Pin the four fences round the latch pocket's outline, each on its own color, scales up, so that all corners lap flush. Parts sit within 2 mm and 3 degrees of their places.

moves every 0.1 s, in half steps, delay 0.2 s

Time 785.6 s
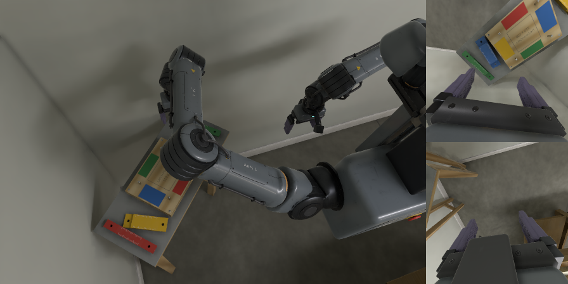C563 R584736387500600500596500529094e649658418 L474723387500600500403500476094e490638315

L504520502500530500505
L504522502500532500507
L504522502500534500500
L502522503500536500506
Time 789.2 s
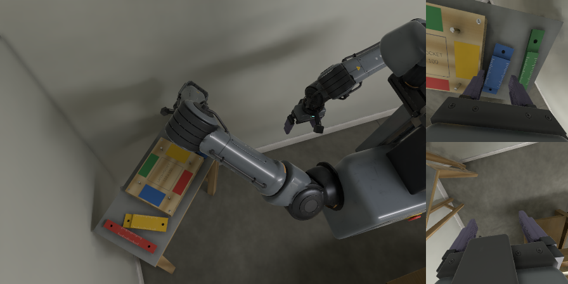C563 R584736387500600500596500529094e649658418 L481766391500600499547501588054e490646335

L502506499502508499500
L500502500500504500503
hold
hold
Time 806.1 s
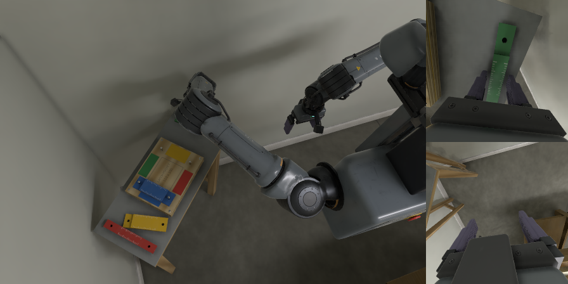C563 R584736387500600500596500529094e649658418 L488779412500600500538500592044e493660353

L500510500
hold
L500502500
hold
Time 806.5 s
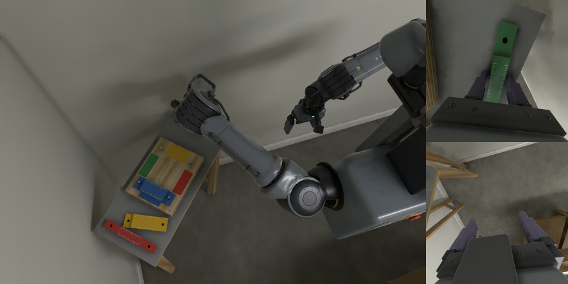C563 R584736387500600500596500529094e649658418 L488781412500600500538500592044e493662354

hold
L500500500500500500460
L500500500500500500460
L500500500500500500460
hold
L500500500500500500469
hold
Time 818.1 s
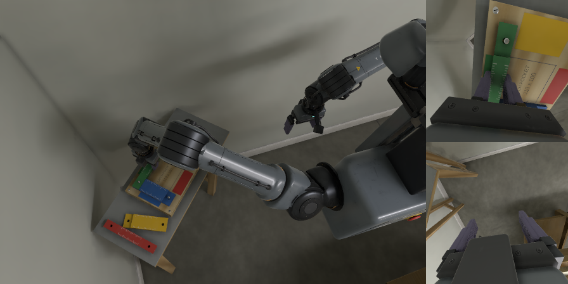C563 R584736386500600500596500529094e649658418 L445772362500600501589500455029e486648323

hold
L500506500
hold
L498508501
L498510501
L500500500500500500500
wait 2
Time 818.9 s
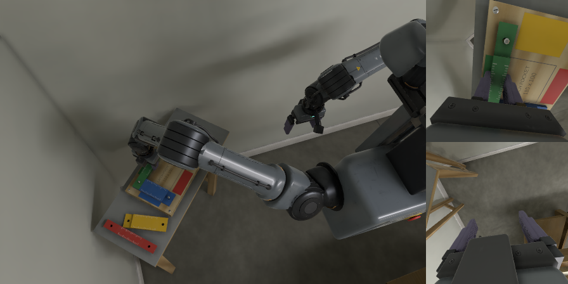C563 R584736386500600500596500529094e649658418 L445772362500600500589500455029e486648324

hold
hold
hold
L498500501498500501515
hold
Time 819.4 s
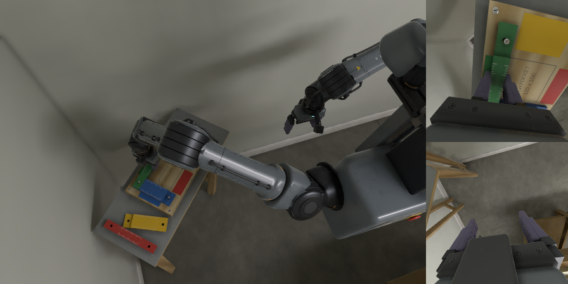C563 R584736387500600500596500529094e649658418 L445772362500600500589500455029e486648324

hold
hold
hold
hold
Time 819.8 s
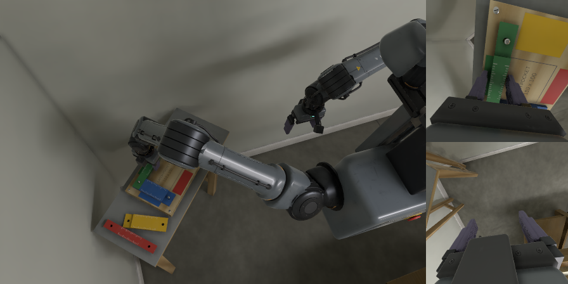C563 R584736387500600500596500529094e649658418 L445772363500600500589500455044e486648324

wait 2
L500486500
L500472497500500500504
L500458493500496500500
L501454484500490500500
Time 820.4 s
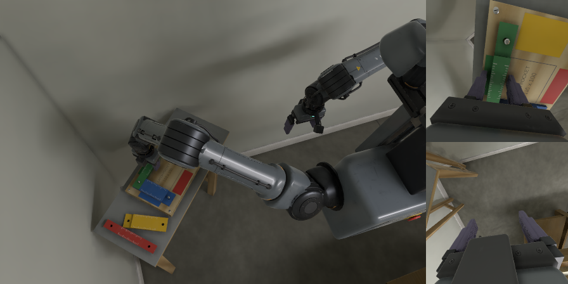C563 R584736387500600500596500529094e649658418 L445771362500600500589500455044e486647324

L501460474500480500500
L499474466500470500500
L498488461499466498500
L498496464499464498503
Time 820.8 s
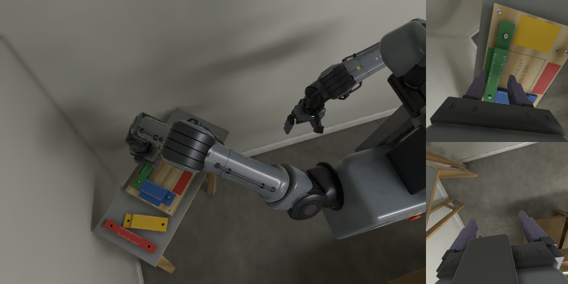C563 R584736387500600500596500529094e649658418 L445761358499600500594501465048e489640316

L501500464500464500500
L499500463500466500500
L498500464500466500500
L499500466500466500503
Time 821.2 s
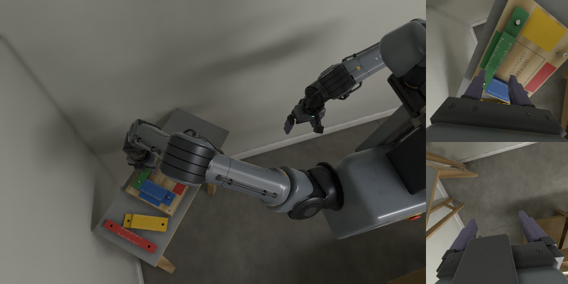C563 R584736387500600500596500529094e649658418 L445760351500600500599500488051e489640311

L498498464500466500500
L496500465500464500500
L496502468500466500500
L497502467500466500503
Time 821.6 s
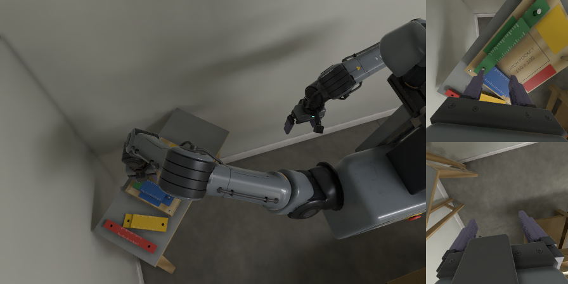C563 R584736387500600500596500529094e649658418 L444760343500600500599500514054e489640303

L499500468500466500500
L500500467500466500500
L500502467500466500500
L499502468500464500500
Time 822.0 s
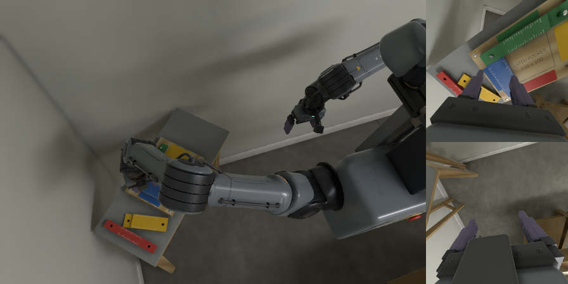C563 R584736387500600500596500529094e649658418 L444760336500600500592500540057e489641297

L499500468499464498500
L499500468499466498505
L499500468500466500500
L500502467498466501500
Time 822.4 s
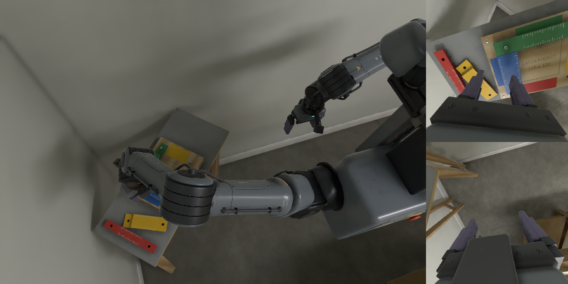C563 R584736387500600500596500529094e649658418 L443761328500600500575500566057e490642290

L499502468498466501500
L499500468500466500500
L499502468500466500500
L499504468500466500500
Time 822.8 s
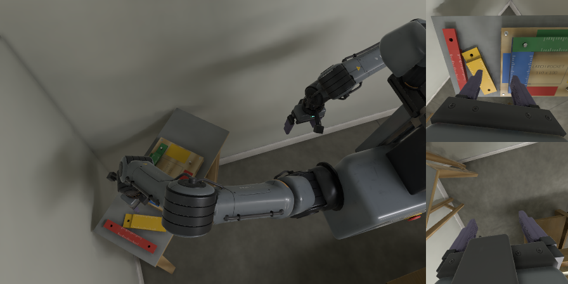C563 R584736387500600500596500529094e649658418 L443761321500600500556500583062e491642285

L499510468500464500500
L497516467500466500500
L499526468500468500503
L498536471500472500500
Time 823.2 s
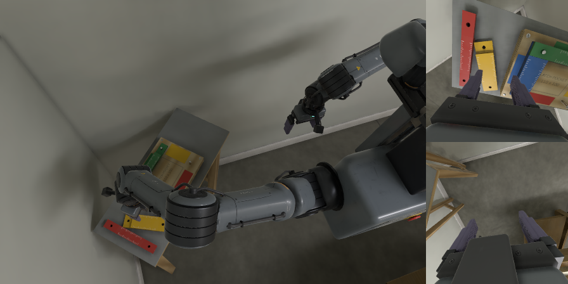C563 R584736387500600500596500529094e649658418 L443763314500600500532500595062e492643281

L499534478500478500500
L501526484500486500500
L498512491500492500503
L499504498500498500495
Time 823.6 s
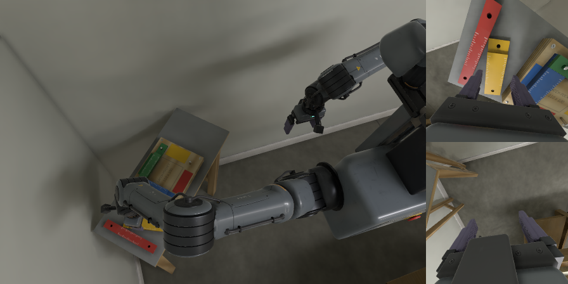C563 R584736387500600500596500529094e649658418 L443769309500600500514500599062e490647279

hold
hold
hold
hold
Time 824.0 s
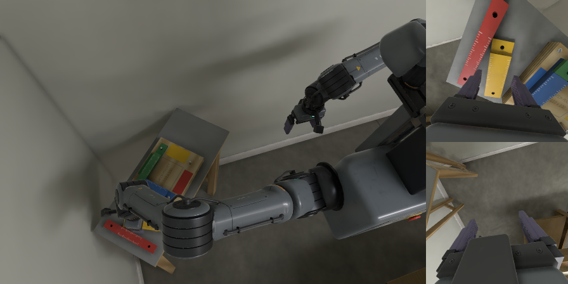C563 R584736387500600500596500529094e649658418 L442770308500600500511500599060e490648279

hold
L500502500
L500506500
L500510500
L503512500
L503512500
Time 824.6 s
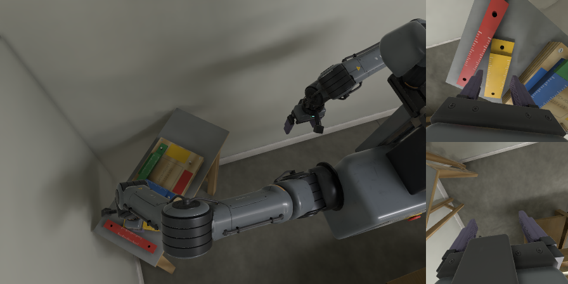C563 R584736387500600500596500529094e649658418 L442771308500600500511500599060e490648279

L501512502
L501512502
L503512500
L502512499
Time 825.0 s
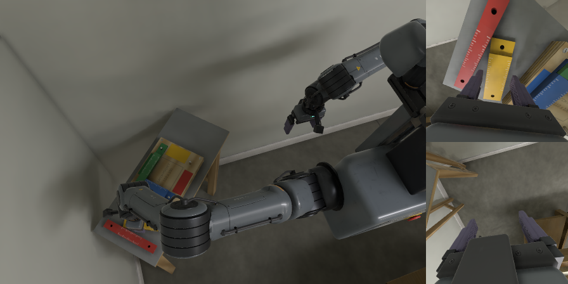C563 R584736387500600500596500529094e649658418 L443774308500600500511500599060e488650279

L500512500
L500510500
L500510500
L499510498
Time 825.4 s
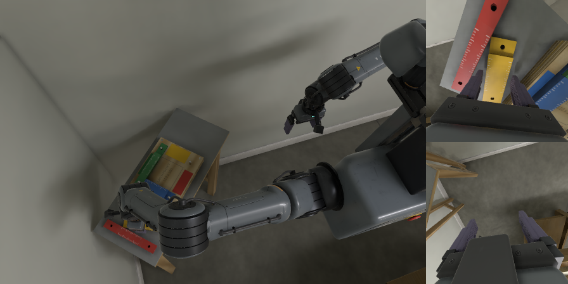C563 R584736387500600500596500529094e649658418 L443777308500600500511500599060e488652279

L500512500
L500512500
L500510500
L500510500
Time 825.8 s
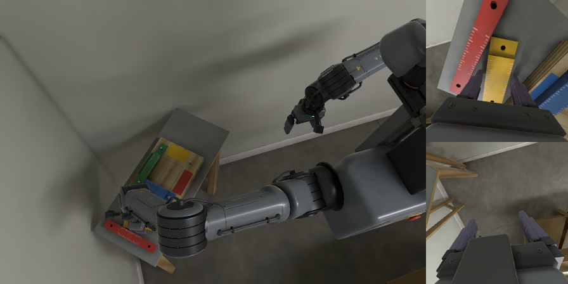C563 R584736387500600500596500529094e649658418 L443779308500600500511500599060e487654280

L500508500
L500504500
hold
hold
